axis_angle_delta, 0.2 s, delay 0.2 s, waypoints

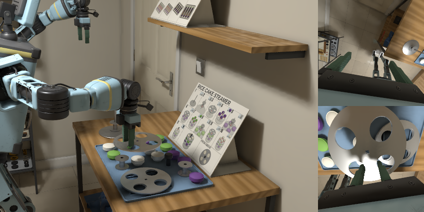R 387 -496 132, 0 0 -100, 6 -100 0, 37. L 481 309 403, 0 0 -100, 0 -100 0, 110. Base. Camera -163 -1718 725, 46 83 -32, 88 -48 2

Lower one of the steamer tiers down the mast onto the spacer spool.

right position: 1.7 9.7 2.8; rotation: 0.15 0.06 -0.99 2.3; gripper: 3.0
left position: 0.0 0.0 -0.1
base: 0.0 0.0 0.0
